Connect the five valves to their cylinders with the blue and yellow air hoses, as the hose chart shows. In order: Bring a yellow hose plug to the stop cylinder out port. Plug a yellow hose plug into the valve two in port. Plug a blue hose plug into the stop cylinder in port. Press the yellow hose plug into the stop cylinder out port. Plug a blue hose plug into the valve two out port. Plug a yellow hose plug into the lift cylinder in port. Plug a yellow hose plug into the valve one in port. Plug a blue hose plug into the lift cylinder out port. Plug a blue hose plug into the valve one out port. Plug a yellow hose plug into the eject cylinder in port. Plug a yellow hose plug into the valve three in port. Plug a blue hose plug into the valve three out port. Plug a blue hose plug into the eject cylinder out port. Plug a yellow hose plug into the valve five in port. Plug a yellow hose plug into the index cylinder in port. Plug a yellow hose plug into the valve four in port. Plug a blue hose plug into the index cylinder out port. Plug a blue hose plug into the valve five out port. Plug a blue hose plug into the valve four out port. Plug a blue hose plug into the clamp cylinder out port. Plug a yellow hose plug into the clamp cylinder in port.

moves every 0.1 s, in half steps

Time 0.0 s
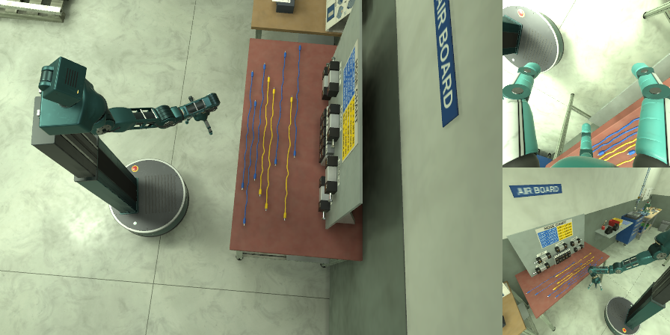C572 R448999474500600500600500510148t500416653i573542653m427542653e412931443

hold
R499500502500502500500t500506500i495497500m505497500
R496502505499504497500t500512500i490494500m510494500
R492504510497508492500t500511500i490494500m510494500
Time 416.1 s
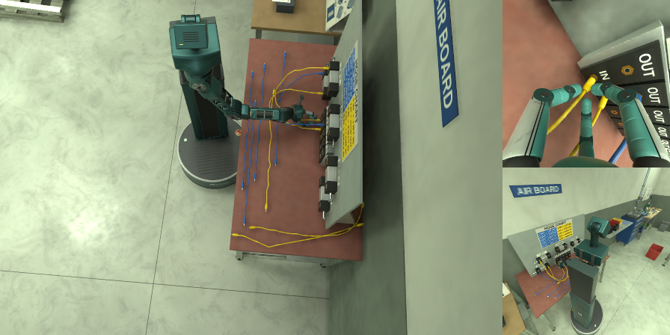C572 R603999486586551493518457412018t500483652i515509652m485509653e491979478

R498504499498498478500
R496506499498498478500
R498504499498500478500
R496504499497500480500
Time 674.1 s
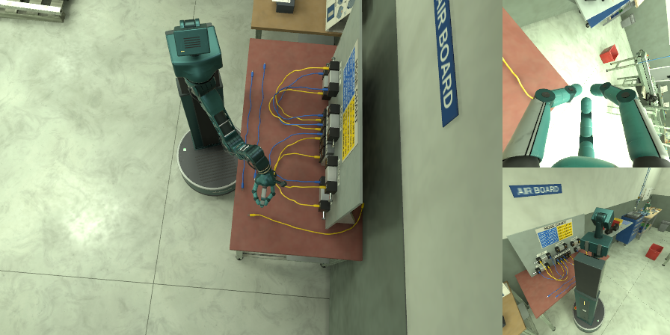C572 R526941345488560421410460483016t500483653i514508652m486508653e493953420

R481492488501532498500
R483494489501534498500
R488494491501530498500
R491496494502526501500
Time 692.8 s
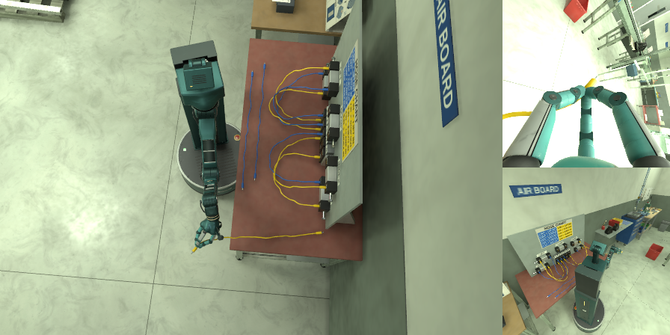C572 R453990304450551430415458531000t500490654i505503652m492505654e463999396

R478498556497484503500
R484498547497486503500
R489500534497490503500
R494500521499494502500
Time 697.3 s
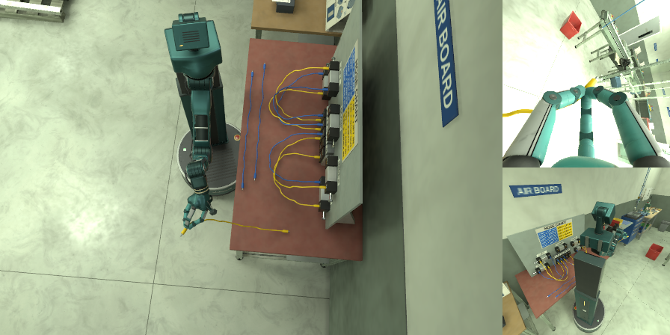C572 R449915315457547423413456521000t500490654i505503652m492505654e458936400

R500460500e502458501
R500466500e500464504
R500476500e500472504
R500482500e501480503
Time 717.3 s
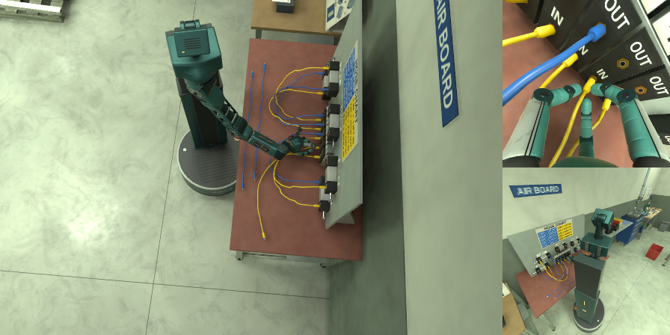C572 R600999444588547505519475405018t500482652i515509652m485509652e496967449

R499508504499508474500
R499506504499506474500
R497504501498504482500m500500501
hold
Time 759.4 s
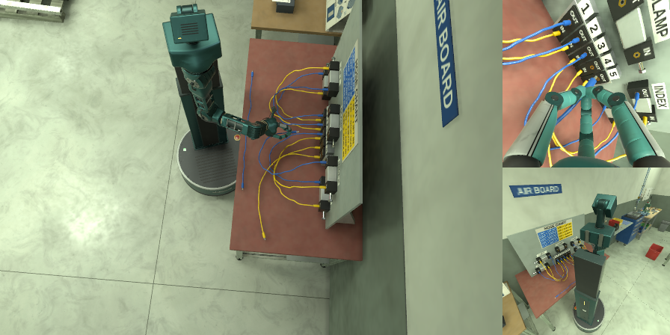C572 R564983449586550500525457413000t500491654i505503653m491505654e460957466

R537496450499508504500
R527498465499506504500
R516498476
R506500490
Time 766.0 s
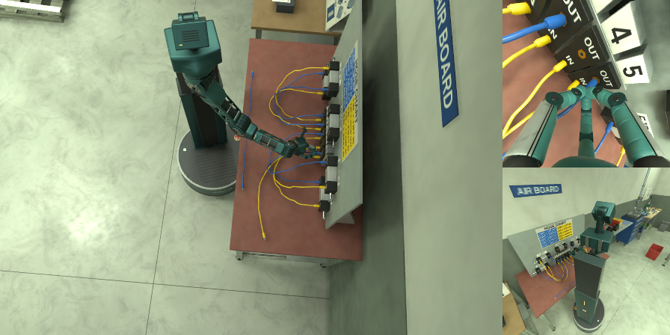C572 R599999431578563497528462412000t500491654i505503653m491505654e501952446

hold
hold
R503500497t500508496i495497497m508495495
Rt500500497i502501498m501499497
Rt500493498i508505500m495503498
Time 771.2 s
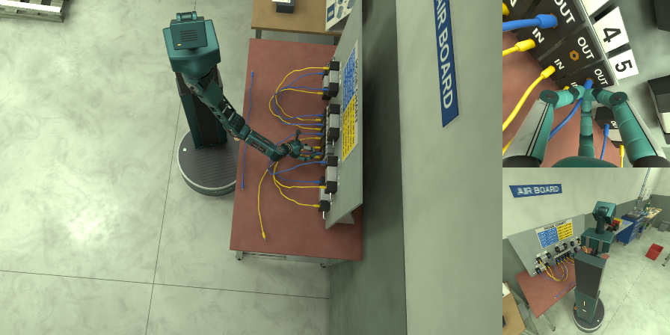C572 R600999430594533494510453412000t500489652i502501648m491505651e494956447

hold
hold
hold
hold
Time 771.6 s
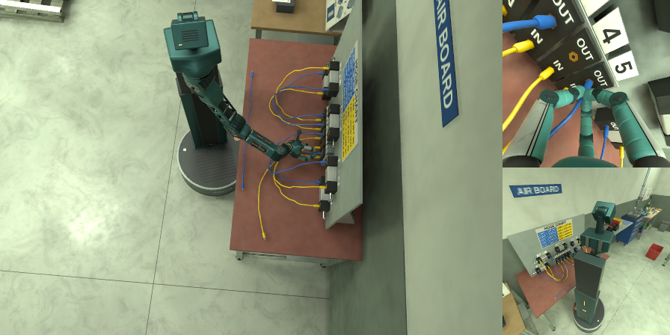C572 R601999430594533494510453412000t500489652i502501648m491505651e494956447

Rt500505498i502501501m505497498
Rm504498498
R514498497t500504498i502501502
R505498498t500501499i505503503m501499499
R496498499t500496500i510506504m497502501
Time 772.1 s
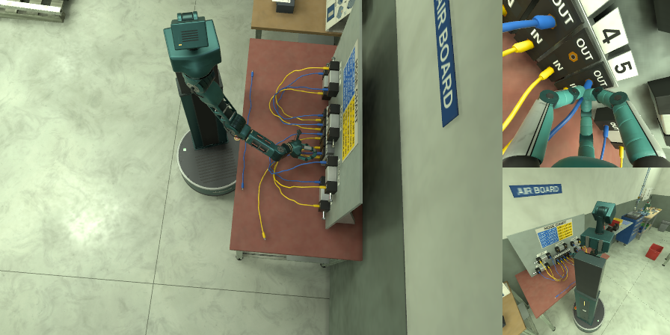C572 R601999430594532493510453412000t500489652i503501648m491505651e494956447

R489498500t500494500i512507504m495503501
R483498500t500494500i510506503m495503501
R480496501
R482494502
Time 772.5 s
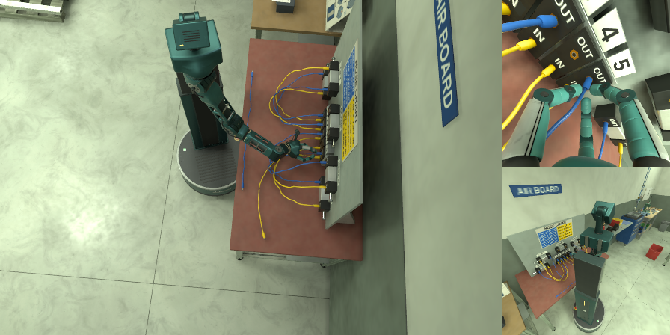C572 R598999430594532493510453412017t500482652i514508652m486508652e490958449

Rt500500501
Rt500501500
Rt500501500
hold
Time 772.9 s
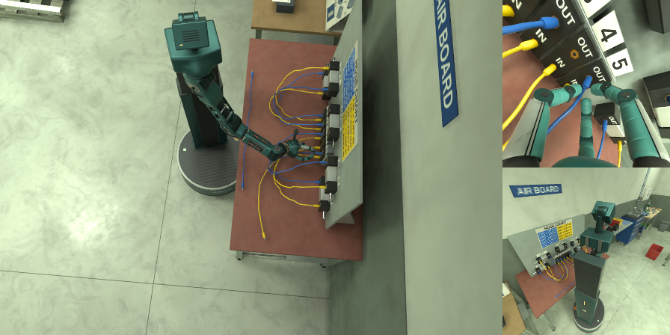C572 R597999430594532493510453412018t500483652i515509652m485509652e489959449

R500496500
R498486499e500488500
R498472499e500472500
R500460500e500460500
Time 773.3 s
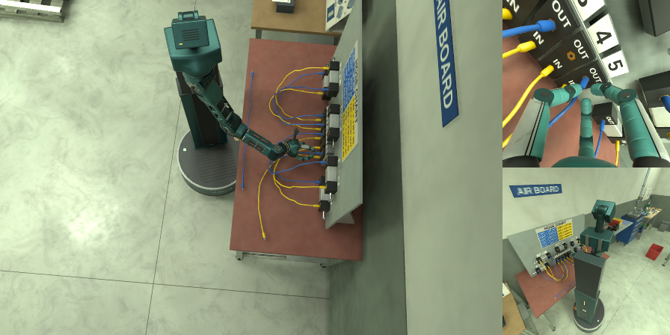C572 R597999430595532493510453412018t500483652i515509652m485509652e489956449

R502460501e500456500
R499468502e500464500
R500484500
hold
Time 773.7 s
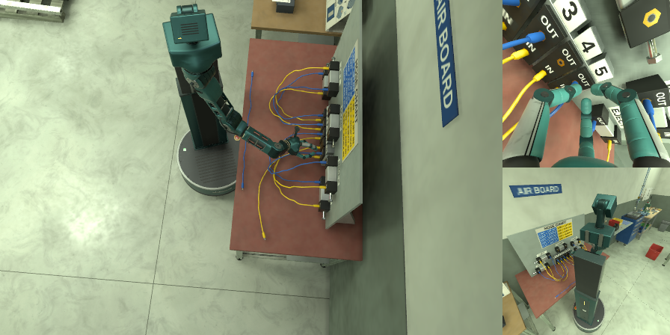C572 R597996430594532493510453412018t500483652i515509652m485509652e489949449

hold
R500498500
hold
Rt500501500i499500500m501500500
R491494501499502502500t500503499i496498498m504498498
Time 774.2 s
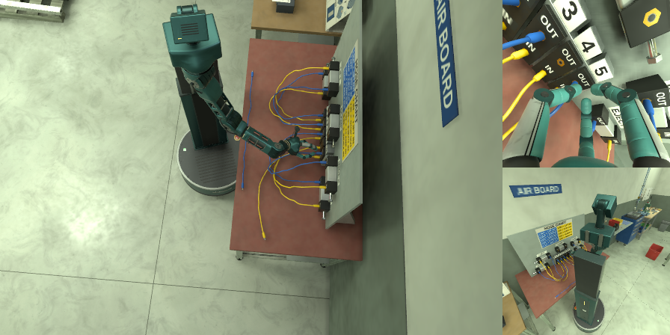C572 R597996430594532493510453412018t500483652i515509652m485509652e489950449

R482488502500504504500t500501500i499500500m501500500
R462478504503506510500
R444468506503510514500
R429460506502514516500
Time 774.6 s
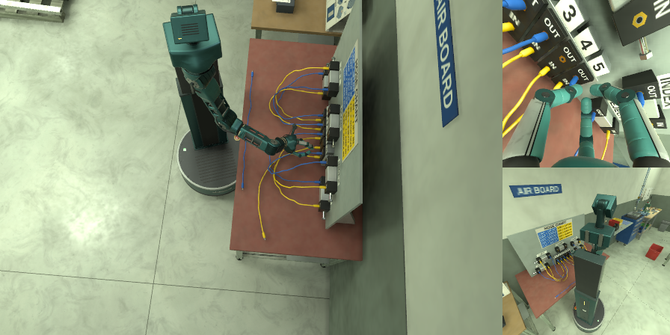C572 R590992431592538489509454411015t500484652i514508652m486508652e481953454

R422456506502518516500
R421466510502520516500
R425478511503522514500
R429490505504524512500
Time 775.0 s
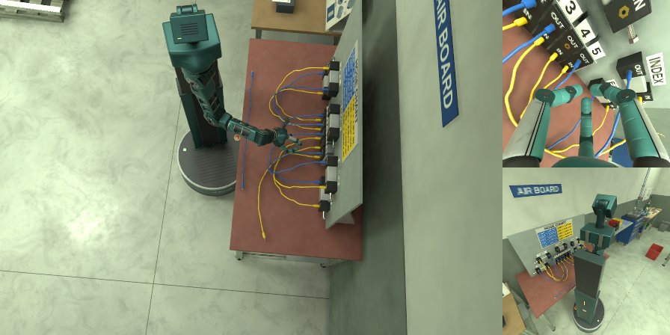C572 R573985432584549478502457410015t500484652i514508652m486508652e467957461

R434496493503526510500
R435498479503530508500
R436500466502532505500
R437500458502536505500
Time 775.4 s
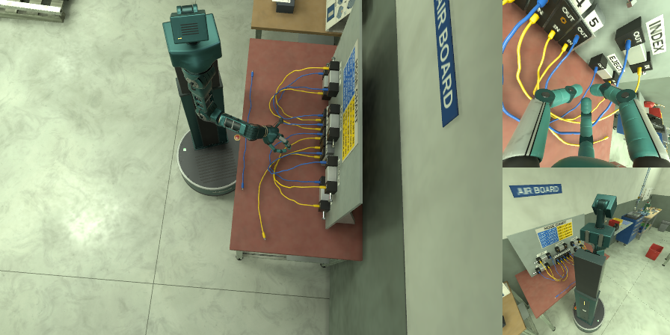C572 R559985427575555462485458410015t500484652i514508652m486508652e457957467

R437500452502538505500
R438498450503538503500
R439500452503538503500
R440502457503536503500
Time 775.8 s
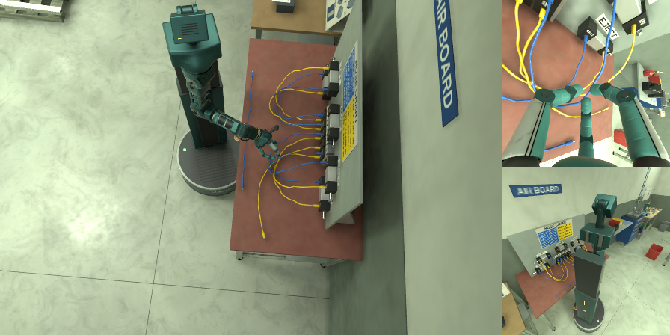C572 R545985417560558445462460416015t500484652i514508652m486508652e451957472

R440504461503536503500
R441512464503536503500
R438526465505538504500
R438542465505538504500
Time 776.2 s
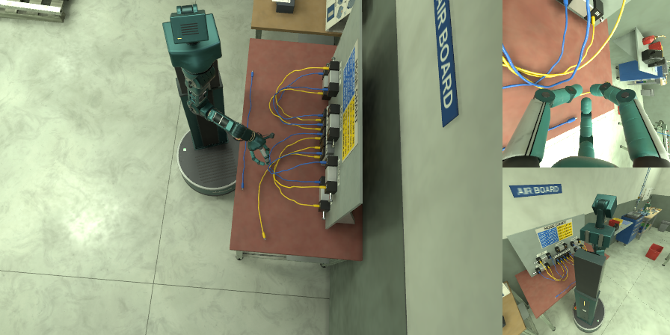C572 R534987409545561435445461426015t500484652i514508652m486508652e447956476

R441556468503538503500
R443562471504536501500
R446564474504534501500
R451562483502532501500
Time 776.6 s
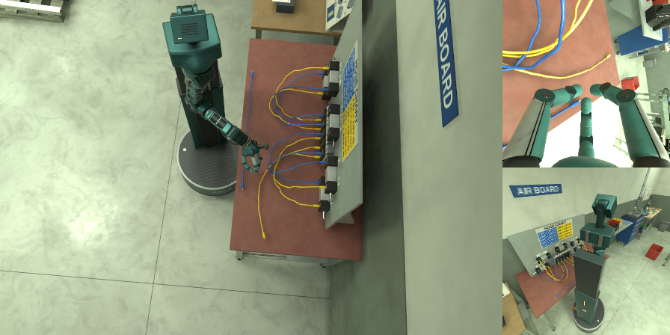C572 R519999401523564427426462444015t500484652i514508652m486508652e445956479

R456558491502530501500
R464554499502526501500
R470550501502524501500
R471548504499522502500
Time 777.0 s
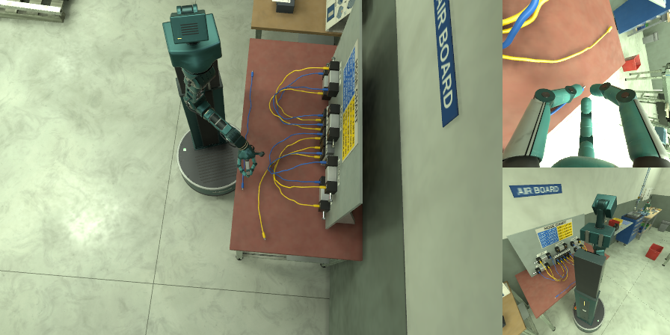C572 R511999400509565424418462457015t500484652i514508652m486508652e443955480

R472546506500520500500
R478542506500516500500
R483536506500512500500
R490526505500508500500
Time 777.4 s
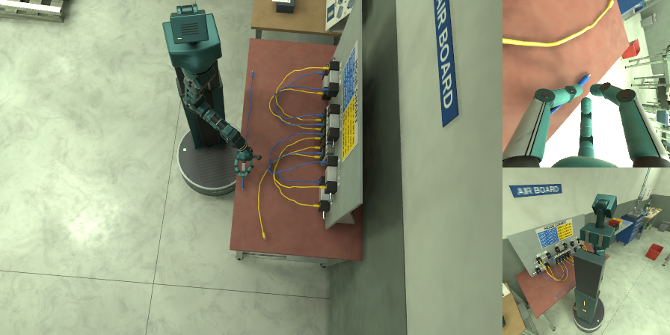C572 R506999401499565424413462469015t500484652i514508652m486508652e442955479

R494516504500506500500
R497508501
hold
hold
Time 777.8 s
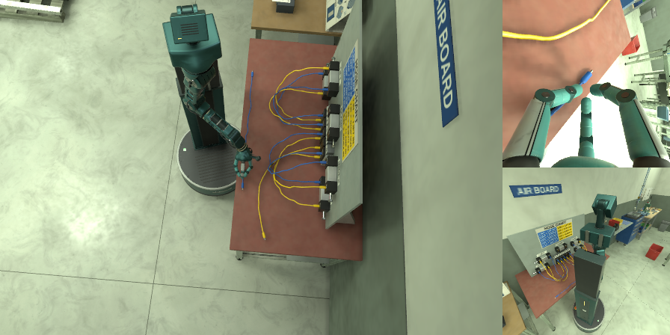C572 R504999402496565424412462472015t500484652i514508652m486508652e443955479

R501500498
R500502494
R501508486
R503512482
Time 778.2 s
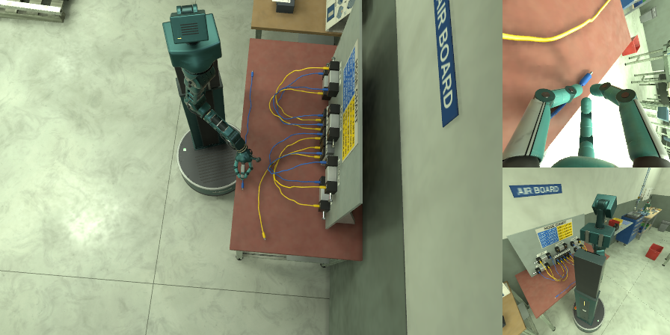C572 R505999400496565424412462472015t500484652i514508652m486508652e444956478

R503514482498500499500
R500514483
R500514485
R500514489
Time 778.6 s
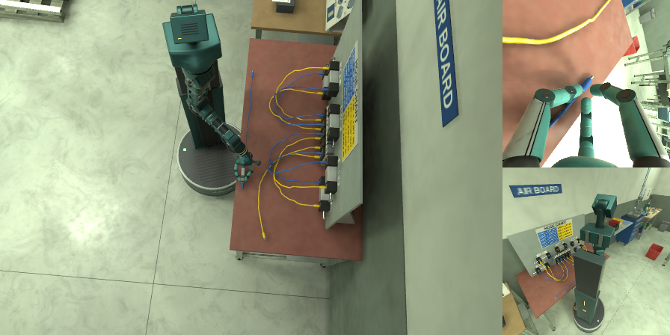C572 R505999396496564423412462473015t500484652i514508652m486508652e447956477

R500514494
R501510496
R501508498
hold
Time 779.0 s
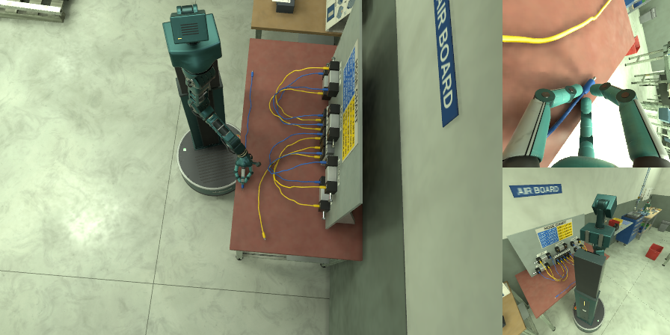C572 R505999395496564423412462473015t500484652i514508652m486508652e448957476

hold
hold
R498502499
hold
R500502500
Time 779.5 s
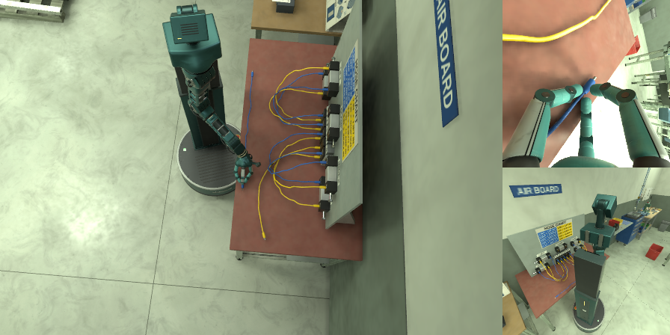C572 R505999395496564423412462473015t500484652i514508652m486508652e449957476

hold
R500502500
R500502500
Rt500499501
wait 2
Rt500504500i497498500m504498500
R500504500
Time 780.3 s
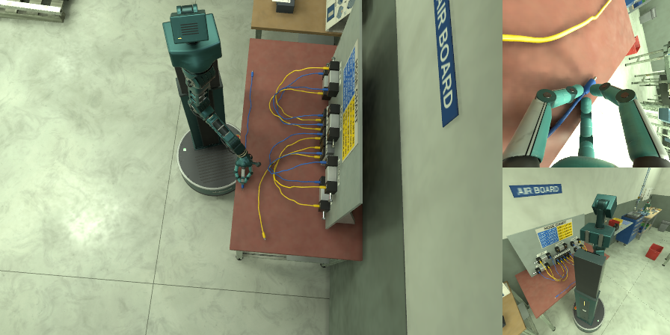C572 R505999395496564423412462473012t500487652i513507652m487507652e449957476

Rt500505500i496498500m504498500
R500502500t500504500i496498500m504498500
Rt500504500i496498500m504498500
Rt500505500i496498500m505497500
